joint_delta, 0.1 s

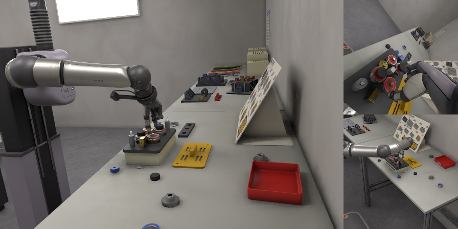R joints 99 51 72 78 -47 -67 -73, 531 -162 108, 0 0 -100, 3 100 0, 30, tips 12 11 105, 13 70 105, 5 37 62, -8 34 55. Torso joints 781. Base. Camera 845 -1004 380, -27 93 -25, 96 26 -8

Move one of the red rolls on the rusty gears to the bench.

R482497494496500517485494t500505500i500493500m500500499r500500499 B500500500
